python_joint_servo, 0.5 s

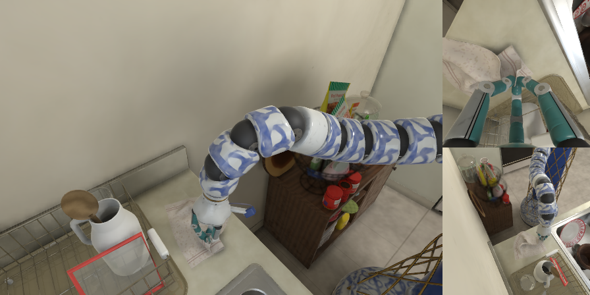R joints -57 17 29 14 37 -35 -38, 836 103 987, 19 9 -98, 44 88 17, 0, tips 0 -9 148, 5 4 148, -5 4 148. Torso joints 669. Camera 733 441 1573, 12 -76 -64, -99 -12 -4
arm.servo_j([-0.994, 0.297, 0.506, 0.249, 0.647, -0.617, -0.658])
arm.gripper.move(0.000)
arm.move_thumb(0.000, -0.009, 0.148)
arm.move_index(0.005, 0.004, 0.148)
arm.move_middle(-0.005, 0.004, 0.148)
torso.move(0.669)

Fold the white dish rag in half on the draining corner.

arm.servo_j([-0.995, 0.323, 0.449, 0.202, 0.502, -0.573, -0.721])
arm.gripper.move(0.043)
arm.move_thumb(0.000, 0.022, 0.126)
arm.move_index(-0.028, -0.017, 0.115)
arm.move_middle(0.030, -0.017, 0.114)
